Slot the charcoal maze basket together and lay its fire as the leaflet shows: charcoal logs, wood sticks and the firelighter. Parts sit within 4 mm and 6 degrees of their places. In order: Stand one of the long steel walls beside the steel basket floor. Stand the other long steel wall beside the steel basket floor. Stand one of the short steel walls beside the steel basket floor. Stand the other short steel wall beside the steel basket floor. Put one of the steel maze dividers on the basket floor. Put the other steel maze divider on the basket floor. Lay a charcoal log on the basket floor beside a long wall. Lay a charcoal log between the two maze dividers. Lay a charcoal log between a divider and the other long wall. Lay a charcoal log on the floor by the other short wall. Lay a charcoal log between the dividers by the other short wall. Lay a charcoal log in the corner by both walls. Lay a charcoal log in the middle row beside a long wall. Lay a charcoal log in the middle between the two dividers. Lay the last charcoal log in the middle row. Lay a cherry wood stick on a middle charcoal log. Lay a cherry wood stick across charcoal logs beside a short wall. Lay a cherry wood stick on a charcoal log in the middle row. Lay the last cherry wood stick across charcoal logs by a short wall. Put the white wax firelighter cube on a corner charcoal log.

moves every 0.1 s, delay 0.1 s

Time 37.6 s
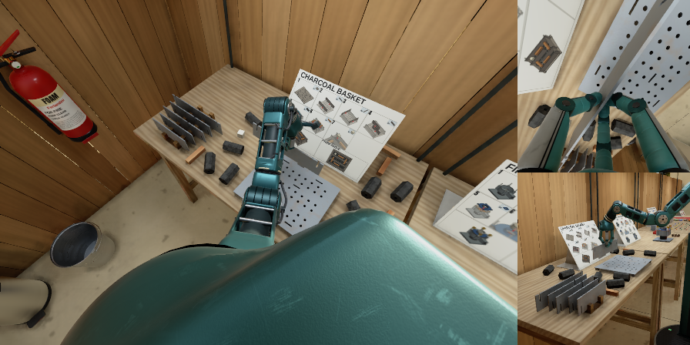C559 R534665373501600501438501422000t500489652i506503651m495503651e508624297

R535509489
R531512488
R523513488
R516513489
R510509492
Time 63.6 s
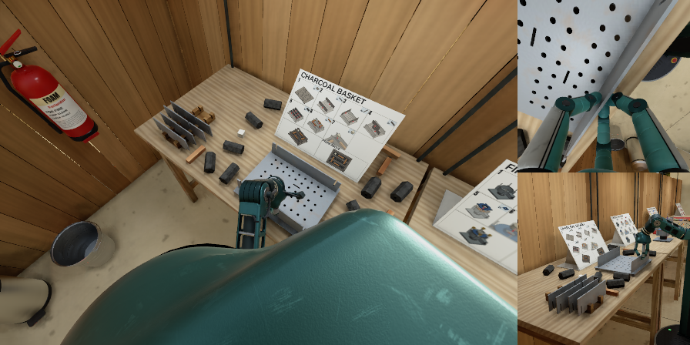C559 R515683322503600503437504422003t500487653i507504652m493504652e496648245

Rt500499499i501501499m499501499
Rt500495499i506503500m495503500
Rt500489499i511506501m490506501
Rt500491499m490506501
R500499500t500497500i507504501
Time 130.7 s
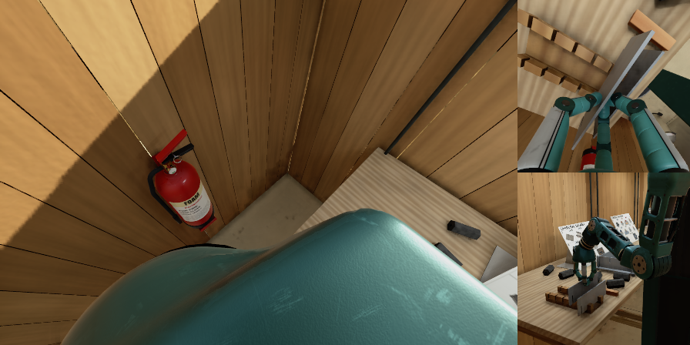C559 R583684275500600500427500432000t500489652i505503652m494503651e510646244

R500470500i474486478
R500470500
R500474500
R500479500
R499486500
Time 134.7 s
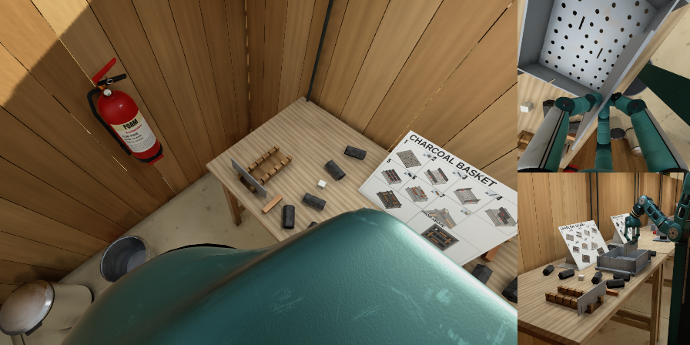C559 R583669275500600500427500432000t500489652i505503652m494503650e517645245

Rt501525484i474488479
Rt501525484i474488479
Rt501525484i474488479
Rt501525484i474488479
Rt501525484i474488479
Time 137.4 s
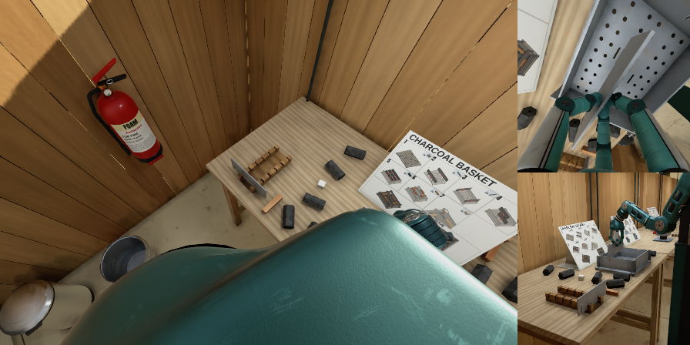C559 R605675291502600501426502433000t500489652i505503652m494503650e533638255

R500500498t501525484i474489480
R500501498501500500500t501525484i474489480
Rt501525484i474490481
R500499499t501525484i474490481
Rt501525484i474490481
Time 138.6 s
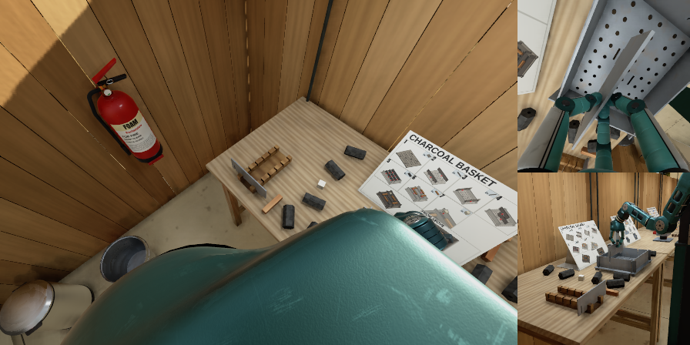C559 R606677290502600502426502433000t500489652i505503652m494503650e533638254

R500503499t501525484i474490481
R500503500t501525484i474490481
R499503500t501525484i474490481
R499503500t501525484i474490481
R499504500t501525484i474490481
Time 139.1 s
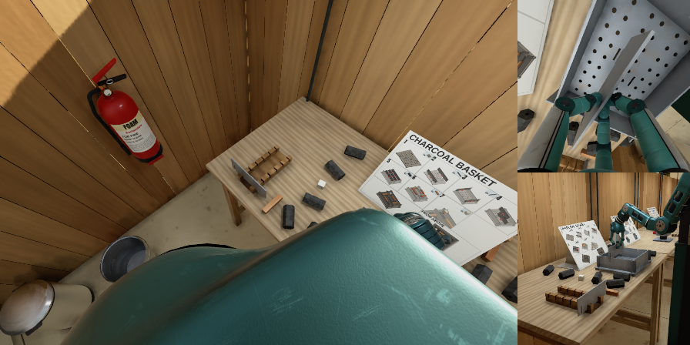C559 R606679290502600502426502433000t500489652i505503652m494503650e532638254

R500503500t501525484i474490481
R500501500t501526483i474490481
R500500500t501526483i474491481
Rt501526483i474491481
Rt501525483i474491481
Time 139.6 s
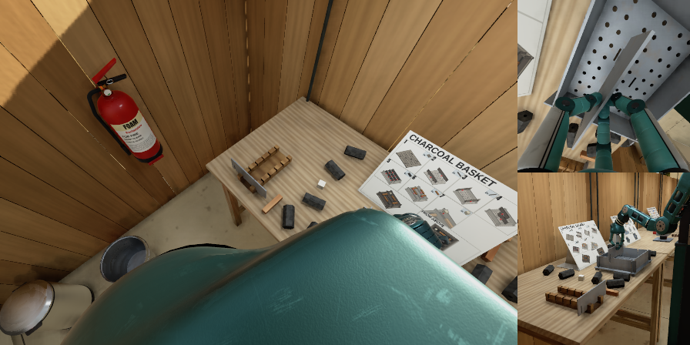C559 R606681291502600502426502433000t500489652i505503652m494503650e532638254

Rt501525483i474491481
Rt501525483i474491481
R499499499t501525484i474491481
R499500499t501525484i474491481
R499503499t501525483i474491481
R500506500t501525483i474491481
R500508500t501525483i474491481
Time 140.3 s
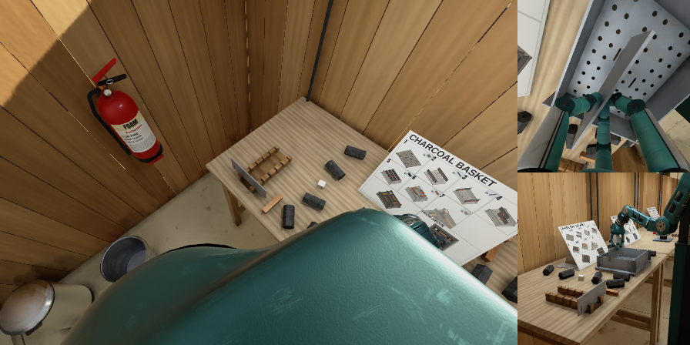C559 R606683290502600501426502433000t500489652i505503652m494503650e531639253

R500508500t501525483i474491481
R499509500499499500500t501525483i474491481
R499509500t502525483i474491481
R499508500t502525483i474491481
R499508499t502525484i474491482
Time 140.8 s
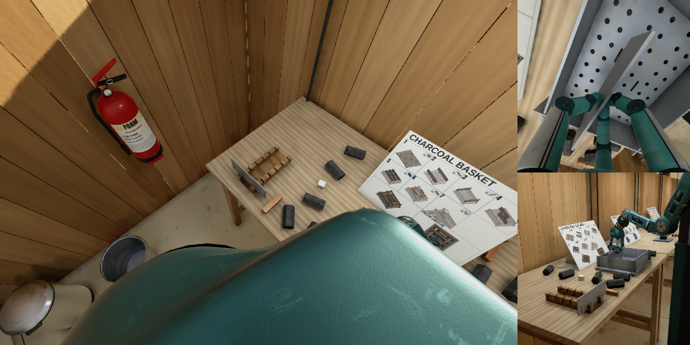C559 R605688290501600500426501432000t500489652i505503652m494503650e531639253

R500507500t502525484i474491482
R499505500t502525483i474491481
R500502500t502525483i474492481
Rt502525483i474492481
Rt502525483i473492481
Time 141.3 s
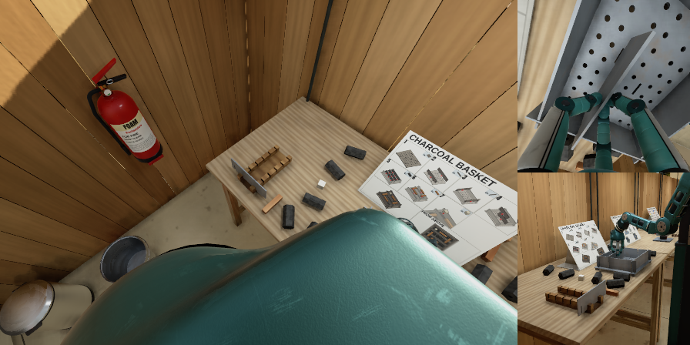C559 R606691290502600501426501432000t500489652i505503652m494503650e530639253

Rt502525484i473492482
Rt502525484i473492482
Rt502526484i473492482
Rt502526483i473492481
R500500500t502526483i473492481
R500501500t502526483i473492481
R499502500t502526483i473492481
R499502500t502526483i473492481
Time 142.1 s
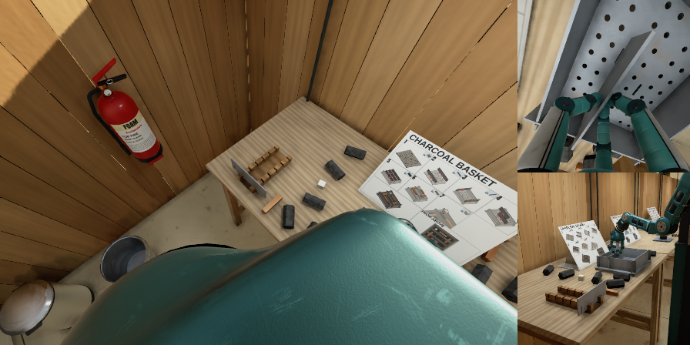C559 R606692290502600501426502432000t500489652i505503652m494503650e530639253

Rt502526483i473492481
Rt502526483i473492481
R500499500t502526483i473492481
Rt502526483i473492481
Rt502526483i473492481
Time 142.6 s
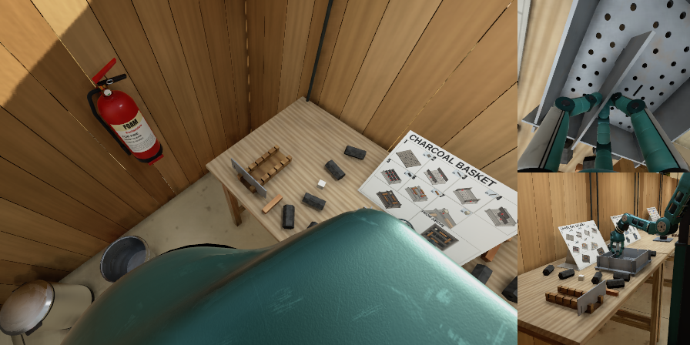C559 R606693291502600501426502432000t500489652i505503652m494503650e530639253

Rt502526483i473492481
R499499500t502526483i473493481
R499501500499500500500t502526483i473493481
R499502501t502526483i473493481
R500501502499499500500t502526483i473493481
R500500502t502526483i473493481
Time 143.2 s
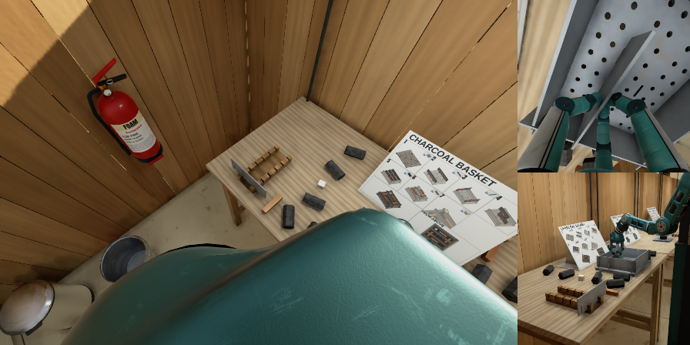C559 R606694291501600499427501432000t500489652i505503652m494503650e531639254

R499500501t502526484i473493482
R499500501t502526484i473493482
Rt502526484i473493482
Rt502526483i473493481
Rt502526483i473493481
Rt502526483i473493481
R499501500t502526484i473493482
Rt502526484i473493482
R499502500t502526484i473493482
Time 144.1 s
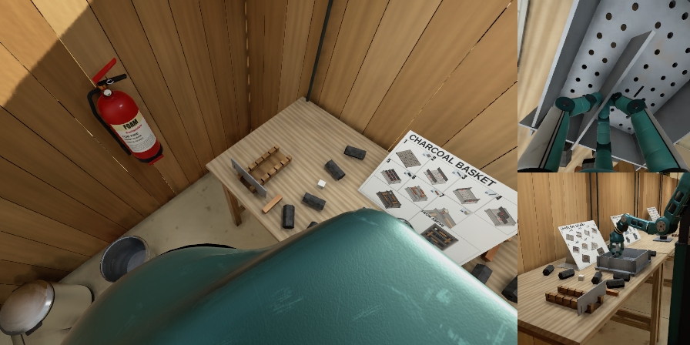C559 R606694291502600499427501432000t500489652i505503652m494503650e531639254

R499502500501501499500t502526484i473493482
R499503500t502526484i473493482
R499504500t502526483i473493482
R499505500501500500500t502526483i473493482
Rt501525484i473485477
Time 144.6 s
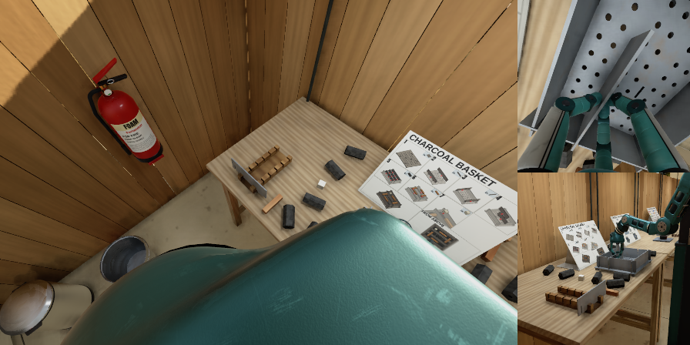C559 R606694291503600500426502432000t500489652i505503652m494503650e531639254

Rt501525484
Rt501525484
Rt501525484
Rt501525484
R499505500t501513493i485492490m513493492
R499503500t500500501i499500500m501500500
R498502500t500499500i501500500m499500500
Rt500499500i501501500m499501500
Rt500499499i501501499m499501499
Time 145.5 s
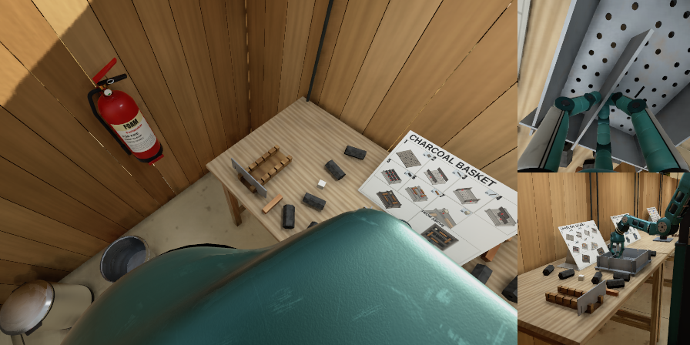C559 R606694291503600501426503433004t500486653i507504653m492504651e530639253

Rt500498499i502501499m498501499
Rt500492499i511506499m491505500
Rt500489499i515508500m488507501
Rt500493500i511506501m491505502
Rt500499501i504503501
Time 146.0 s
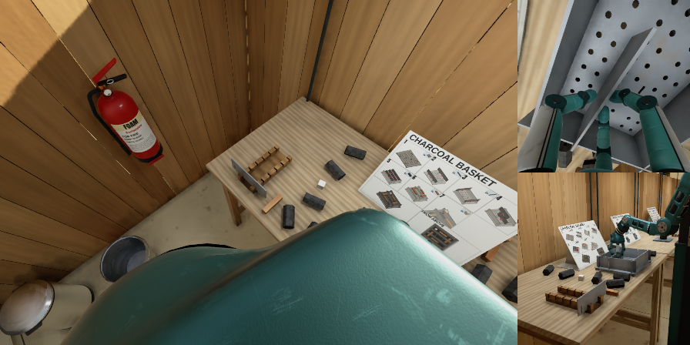C559 R606695291503600501426503433028t500476652i519511652m482510651e530639253

R501498500
R500493500
R500486500
R500479499
R500478499
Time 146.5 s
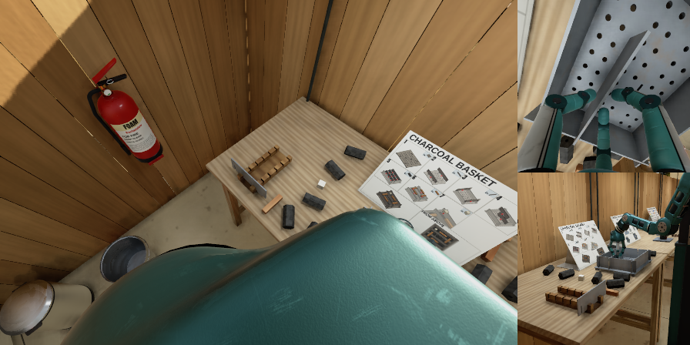C559 R606690291503600501426503432028t500478653i520511652m481511652e530639253

R500483500
R500490501
hold
R500499500
hold
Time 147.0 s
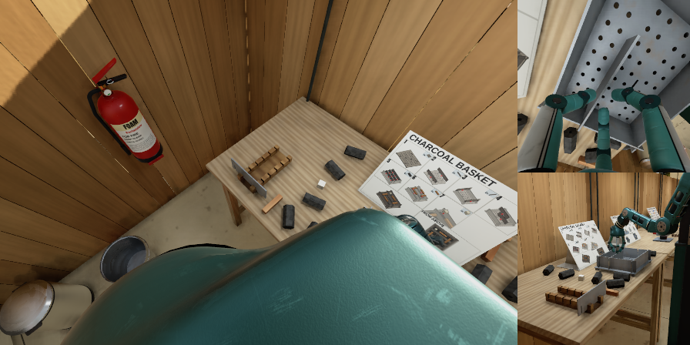C559 R606685291503600501426503433028t500478653i519511652m481511652e531639253

hold
R499496501
R498492502
R496489504500498500500
R493488506500496500500
R491488508500492500500
R489490509499488501500
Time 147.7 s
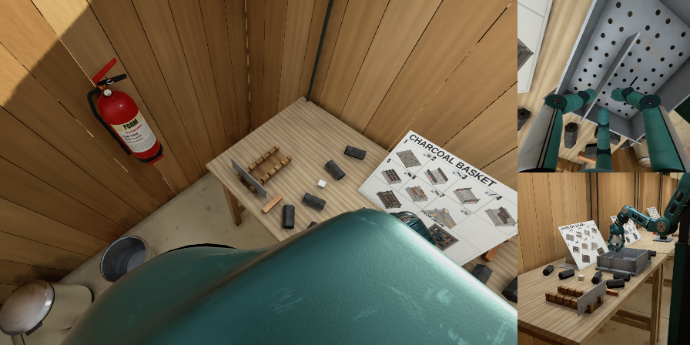C559 R603680293503600501429503430028t500478653i519511652m481511652e530639254

R488494509499486501500
R487496509500484500500
R487498509500484500500
R487499509500484501500
R487499509500483501500
